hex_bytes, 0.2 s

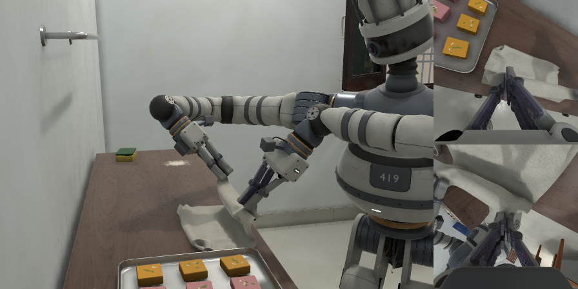R 11 335 1125, 68 71 -21, -27 50 82, 1. L 68 344 930, -64 77 0, -40 -33 86, 2. Camera 1238, 0 23 97, 100 1 0

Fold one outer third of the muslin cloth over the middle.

9208687DA7AD7AE85EFFD8477F78F67CF82781FFFF
